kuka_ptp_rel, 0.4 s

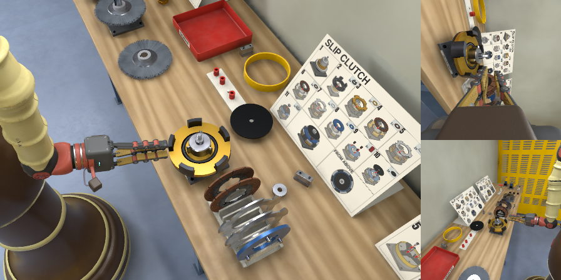R joints 21 21 84 87 -30 -87 -95, 526 -44 173, 96 16 -22, 22 3 97, 16. Torso joints 406. Base. Camera 609 -535 962, 5 53 -84, 99 -10 0

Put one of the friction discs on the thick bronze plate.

PTP_REL {A1 -8.97, A2 -10.87, A3 -7.91, A4 12.04, A5 17.60, A6 14.64, A7 4.49}
GRIP(19.4)
SET_torso({t1 -1.3})
